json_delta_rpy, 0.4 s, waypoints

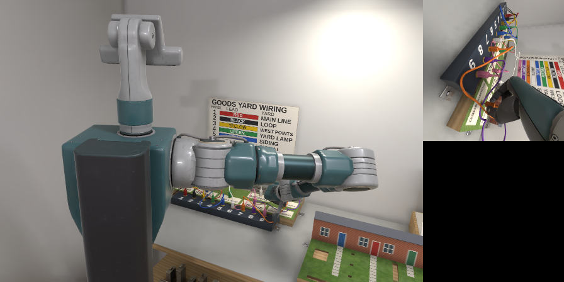R 539 -423 65, 57 -47 -67, 63 78 -1, 0, tips 16 36 124, 16 58 126, 6 45 63, -11 43 56, -22 42 51. Camera -616 -199 675, 95 4 -30, 5 -100 2

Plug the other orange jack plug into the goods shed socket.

{"arm": {"position": {"x": -0.3, "y": 0.2, "z": -2.6}, "rotation": {"roll": 0.0, "pitch": 0.1, "yaw": 0.0}, "grip": 0.01, "thumb": {"thumb_x": 0.3, "thumb_y": 9.8, "thumb_z": -2.9}, "index": {"index_x": 1.6, "index_y": -10.5, "index_z": -3.3}, "middle": {"middle_x": -0.1, "middle_y": 0.0, "middle_z": -0.5}, "ring": {"ring_x": 0.2, "ring_y": -0.1, "ring_z": -0.2}, "little": {"little_x": 0.5, "little_y": -0.3, "little_z": 0.2}}}
